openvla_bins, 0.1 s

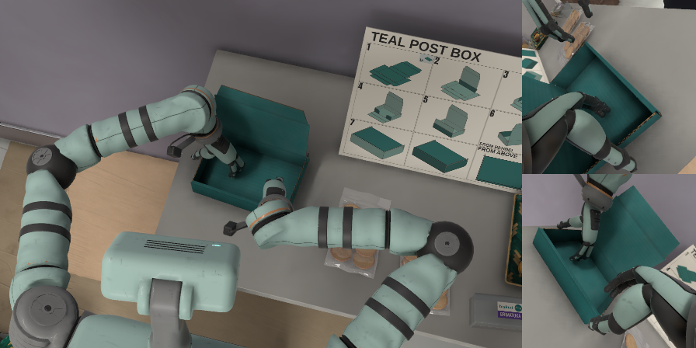R 22 64 1430, 2 39 92, 13 -92 38, 44, tips 12 12 105, 18 68 106, 3 68 105. L -101 -20 1546, -31 32 90, -90 -39 -17, 75, tips 12 5 105, 18 -83 105, 4 -83 105. Base. Camera 1413, 0 -43 -90

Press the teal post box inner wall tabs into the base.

139 130 125 126 118 106 239 128 124 128 128 132 128 128 132 128 128 128 128 128 128 128 244 128 128 128 128 128 128 128 128 128 128 128 128
